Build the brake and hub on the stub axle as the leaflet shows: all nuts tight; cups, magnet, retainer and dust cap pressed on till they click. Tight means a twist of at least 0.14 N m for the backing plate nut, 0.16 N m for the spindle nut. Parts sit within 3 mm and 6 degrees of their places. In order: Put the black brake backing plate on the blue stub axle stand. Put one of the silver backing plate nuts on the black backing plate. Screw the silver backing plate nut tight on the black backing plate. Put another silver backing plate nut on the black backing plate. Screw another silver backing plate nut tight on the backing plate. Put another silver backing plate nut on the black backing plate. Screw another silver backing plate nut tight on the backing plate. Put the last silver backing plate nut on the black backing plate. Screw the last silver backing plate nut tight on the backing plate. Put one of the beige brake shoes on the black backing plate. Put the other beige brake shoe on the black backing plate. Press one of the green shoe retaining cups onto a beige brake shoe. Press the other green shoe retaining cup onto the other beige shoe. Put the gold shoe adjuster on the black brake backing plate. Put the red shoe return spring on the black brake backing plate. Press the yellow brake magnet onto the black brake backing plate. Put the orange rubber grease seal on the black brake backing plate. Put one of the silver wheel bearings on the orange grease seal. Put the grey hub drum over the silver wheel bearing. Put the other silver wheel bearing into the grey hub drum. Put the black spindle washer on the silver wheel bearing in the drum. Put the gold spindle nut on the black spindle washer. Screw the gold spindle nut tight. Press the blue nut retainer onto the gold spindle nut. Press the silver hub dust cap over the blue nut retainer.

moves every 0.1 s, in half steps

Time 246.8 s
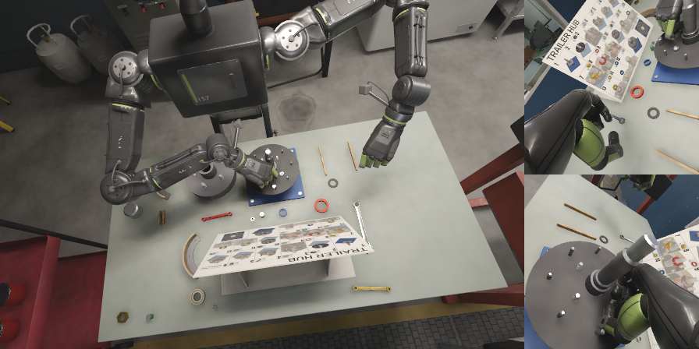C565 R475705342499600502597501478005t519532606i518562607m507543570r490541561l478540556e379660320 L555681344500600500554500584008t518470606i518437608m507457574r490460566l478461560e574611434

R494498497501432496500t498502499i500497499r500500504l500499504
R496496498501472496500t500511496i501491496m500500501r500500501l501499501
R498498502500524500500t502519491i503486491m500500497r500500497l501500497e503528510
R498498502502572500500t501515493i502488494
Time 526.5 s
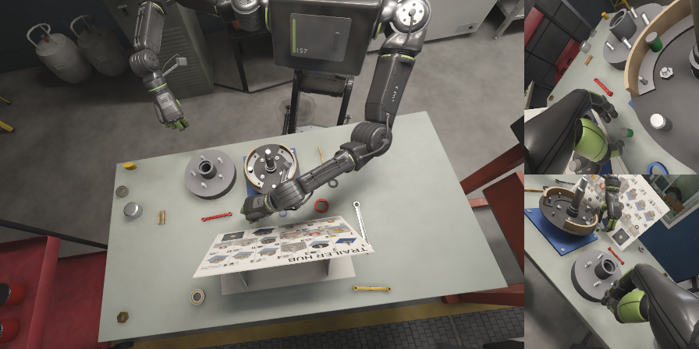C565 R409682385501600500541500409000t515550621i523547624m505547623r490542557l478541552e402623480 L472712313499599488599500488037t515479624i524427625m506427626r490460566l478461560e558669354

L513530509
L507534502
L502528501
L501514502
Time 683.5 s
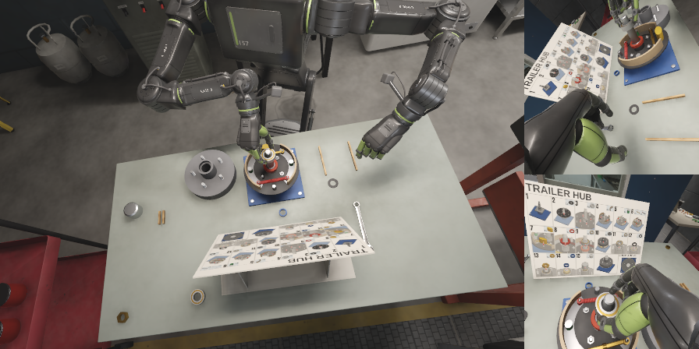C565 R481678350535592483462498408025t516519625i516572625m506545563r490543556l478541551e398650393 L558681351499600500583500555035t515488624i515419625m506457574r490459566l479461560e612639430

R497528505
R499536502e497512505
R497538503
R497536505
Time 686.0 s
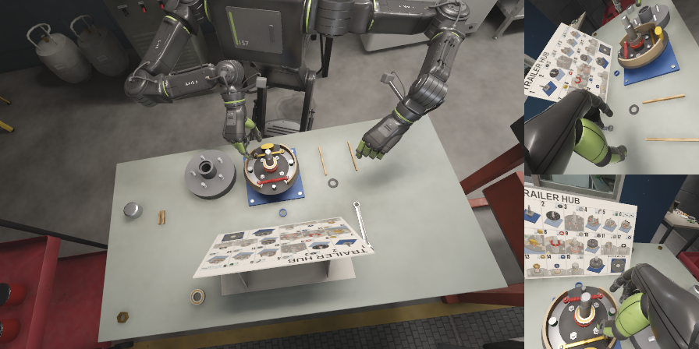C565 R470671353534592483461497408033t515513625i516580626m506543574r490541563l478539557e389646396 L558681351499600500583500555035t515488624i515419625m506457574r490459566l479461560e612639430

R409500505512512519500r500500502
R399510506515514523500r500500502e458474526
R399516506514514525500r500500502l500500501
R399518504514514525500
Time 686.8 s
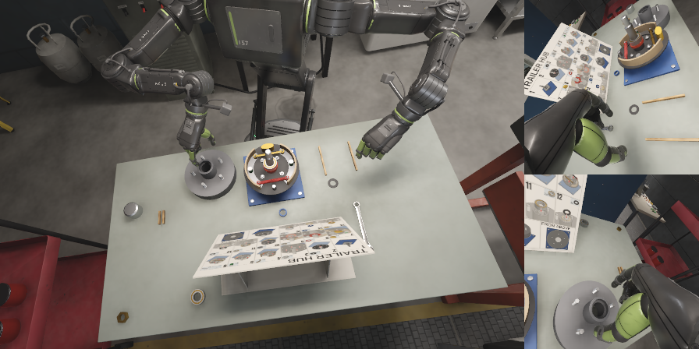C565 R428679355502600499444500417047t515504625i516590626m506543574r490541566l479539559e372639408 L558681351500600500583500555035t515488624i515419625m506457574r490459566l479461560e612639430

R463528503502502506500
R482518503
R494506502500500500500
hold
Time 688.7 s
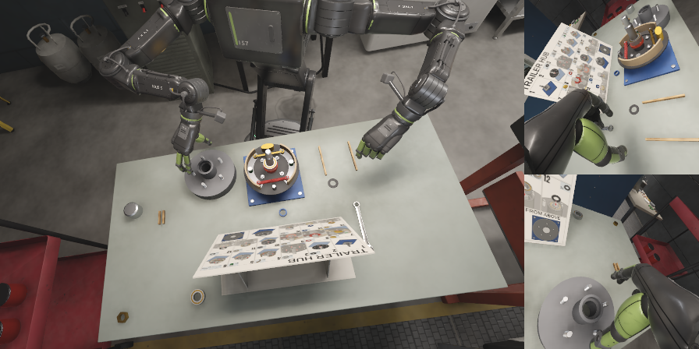C565 R424683355500600500443500418096t515491623i524604625m506604625r490541566l479539559e369641411 L558681351500600500583500555035t515488624i515419625m506457574r490459566l479461560e612639430

R499520502t500510501i500487501m500488500
R499526502t500506500i500495500m500495500
R499526502i500496500m500495500
R499526502t500507500i500499500m500498500
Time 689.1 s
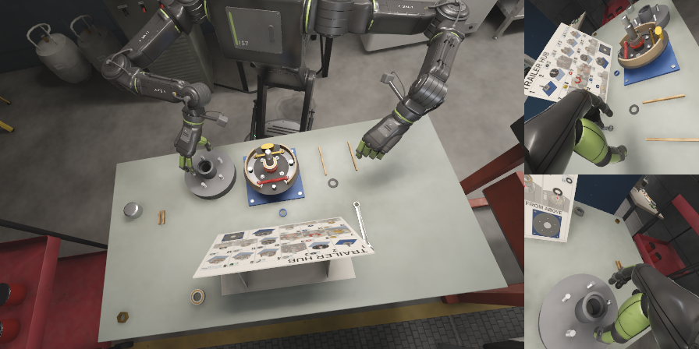C565 R424688355500600500443500418074t515503624i524592626m506592625r490541566l479539559e370643412 L558681351500600500583500555035t515488624i515419625m506457574r490459566l479461560e612639430

R499522502t500516500i499494500m500493499r500500497l500500498
R499512502t500499500i500499500m500499500r500499500l501500500
Rr500500501l500500501
hold
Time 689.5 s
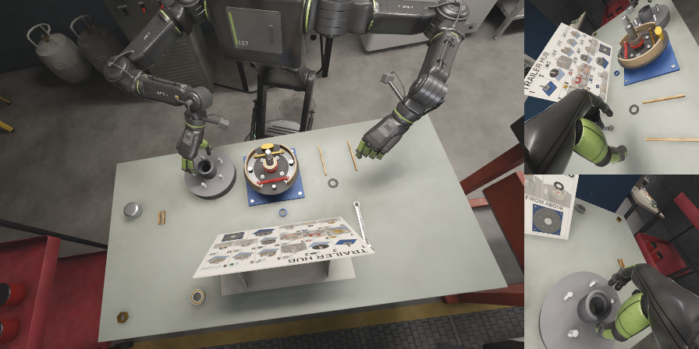C565 R424692355500600500443500418067t515507624i524589626m506589625r490540566l479539559e370645412 L558681351500600500583500555035t515488624i515419625m506457574r490459566l479461560e612639430

hold
R500512500t500499500
R499528498
R500540500
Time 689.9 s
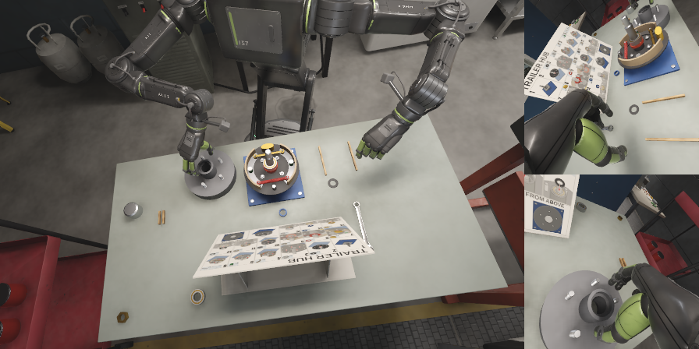C565 R424695354500600500443500418071t515504624i524590626m506590625r490540566l478539560e370647412 L558681351500600500583500555035t515488624i515419625m506457574r490459566l479461560e612639430

R499544502e505516503
R499536502
R499522502
R499510502
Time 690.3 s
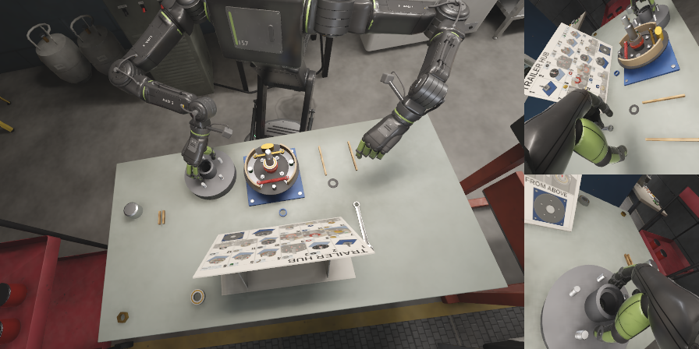C565 R424703354500600500443500418071t515504624i524590626m506590625r490540566l478539560e371650413 L558681351500600500583500555035t515488624i515419625m506457574r490459566l479461560e612639430

hold
hold
R498496501t500504500i500496500m500496500
Rt500506500m500495500
Ri500496500m500495500
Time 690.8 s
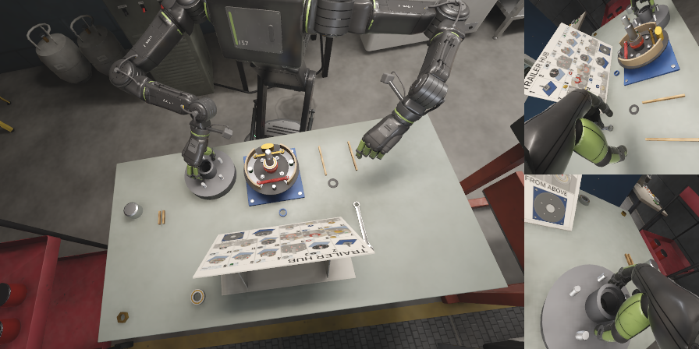C565 R424703354500600500443500418065t515507624i524587626m506587625r490540566l478539560e371650413 L558681351500600500583500555035t515488624i515419625m506457574r490459566l479461560e612639430

R501498502t500505500i500496500m500495500
Rt500505500i500496500m500495500
Rt500505500i500495500m500495500
R499498502t500504500i500495500m501500500
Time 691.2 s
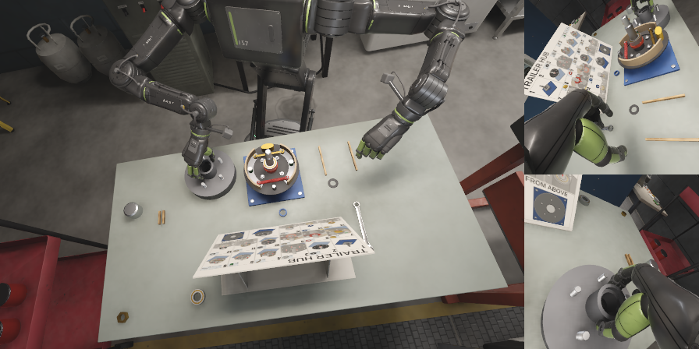C565 R424703354500600500443500418054t515513624i524582626m506581625r490540566l478539560e371650413 L558681351500600500583500555035t515488624i515419625m506457574r490459566l479461560e612639430

Rt500504500i500501500m500501500
Rt500503500i500499500m500498500r500500499l501500499
Rt500507499i499496499m500495499r500500497l501500498
Rt500510499i499493500m500493499l501500497
Rr500500497
Rt501511499i500493500m500493499r500500497l500500497
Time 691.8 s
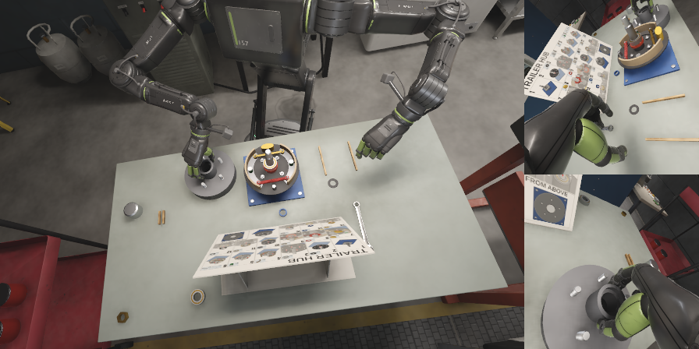C565 R424703354500600500443500418051t515514624i524582626m506581625r490540563l479539557e371650413 L558681351500600500583500555035t515488624i515419625m506457574r490459566l479461560e612639430

Rr500500497
Rr500500497l500500498
Rr500500497l501501498
hold
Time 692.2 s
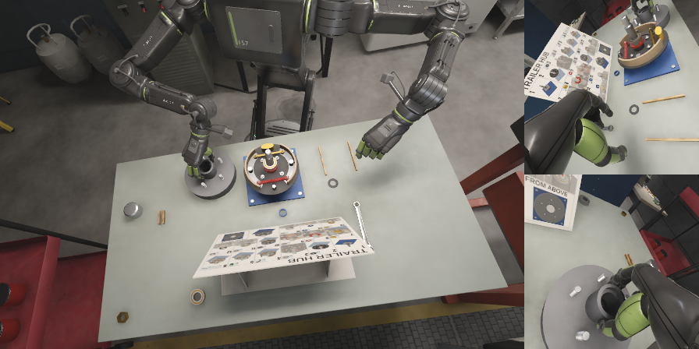C565 R424703354500600500443500418051t515515624i524582626m506581625r490540559l479540554e371650413 L558681351500600500583500555035t515488624i515419625m506457574r490459566l479461560e612639430

Rt500511499r500501497l500501498
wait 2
Rt501525495i498487498m500487497r499502500
Rt504542486i498477495m499478493
Rt506553477i497471493m499472490
Rr500501499l500501499
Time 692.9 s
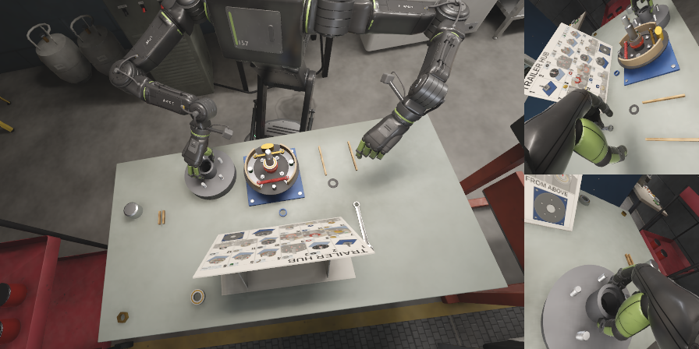C565 R424703354500600500443500418048t515516624i525581625m505580625r490543557l479541552e371650413 L558681351500600500583500555035t515488624i515419625m506457574r490459566l479461560e612639430

Rt506553476i497470492m500471490
hold
R499496502r500500499
R499494502
R499492502
R499488502
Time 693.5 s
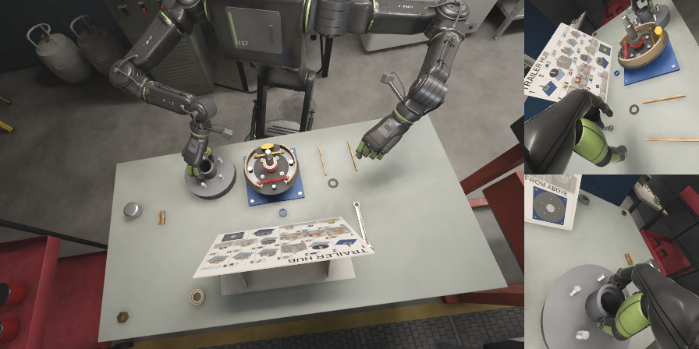C565 R424703354500600500443500418048t516517624i526580625m506579625r490543556l478542551e371650413 L558681351500600500583500555035t515488624i515419625m506457574r490459566l479461560e612639430

R499484502
R501482502
R501476502
R501472502
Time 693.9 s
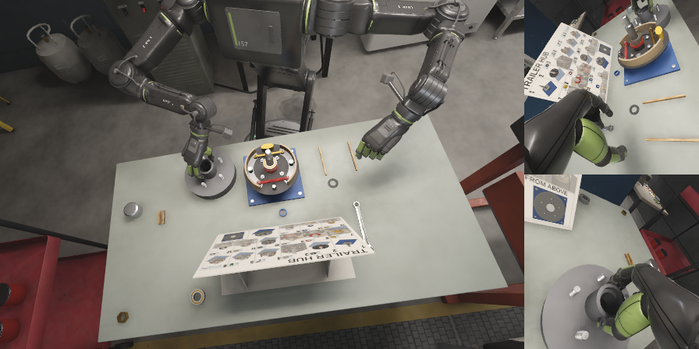C565 R424702354500600501443501418048t516516625i526580625m506579625r490543556l478542551e371650413 L558681351500600500583500555035t515488624i515419625m506457574r490459566l479461560e612639430

R500468500
R498466501
R498468501
R501458502
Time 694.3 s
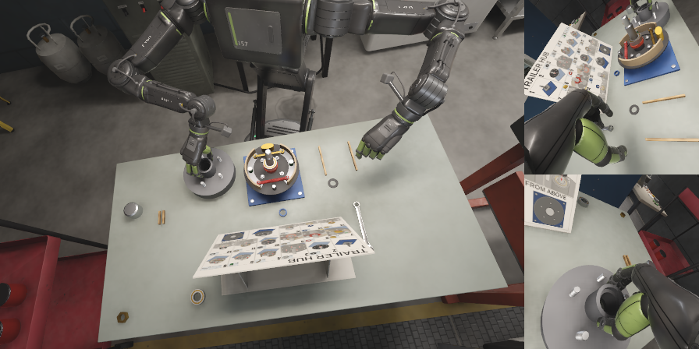C565 R424699354500600501443500418048t516516625i526580625m506579626r490543556l478542551e371649413 L558681351500600500583500555035t515488624i515419625m506457574r490459566l479461560e612639430

hold
hold
R499484502
hold
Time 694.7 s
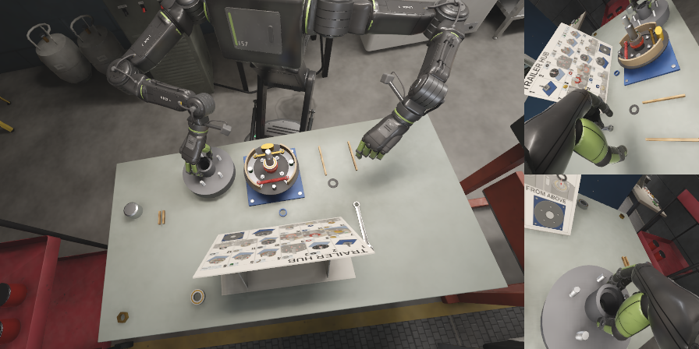C565 R424697354500600500443500418048t516516625i526580625m505579626r490543556l478542551e371648412 L558681351500600500583500555035t515488624i515419625m506457574r490459566l479461560e612639430

hold
R499482502
R499480502
R499478502
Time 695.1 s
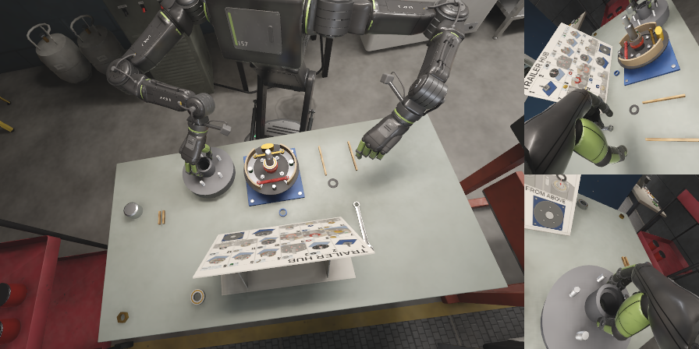C565 R424697354500600500443500418048t516516625i526580625m505579626r490543556l478542551e371648412 L558681351500600500583500555035t515488624i515419625m506457574r490459566l479461560e612639430

R499472504
R499466504
R501458502
R501450502
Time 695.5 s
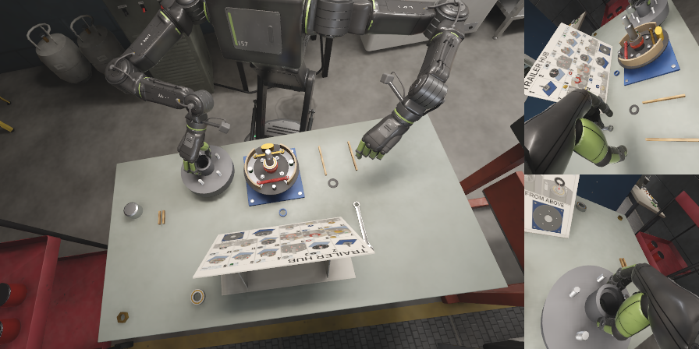C565 R424693354500600500443500418048t516516625i526580625m505579626r490543556l478542551e370647412 L558681351500600500583500555035t515488624i515419625m506457574r490459566l479461560e612639430

R503444503498496499500
R503436503e496472495
R502430501498496501500e496468493
R507424502498494501500e499464490
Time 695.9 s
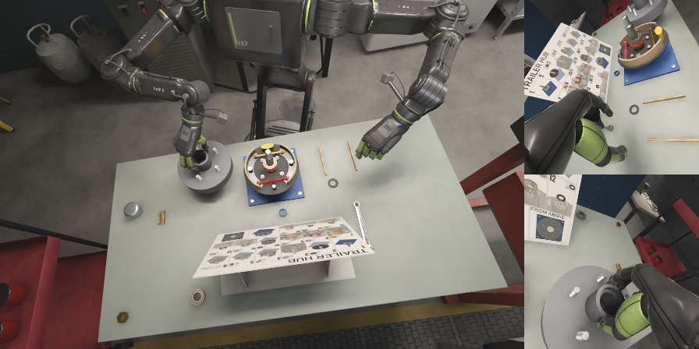C565 R425683354500600500446500416048t516516625i526580625m505579626r490543556l478542551e370642411 L558681351500600500583500555035t515488624i515419625m506457574r490459566l479461560e612639430

R511418503500492500500e500460487
R517412501499492498500e505458484
R523408499498492499500e511456480
R529404499498490501500e514428477
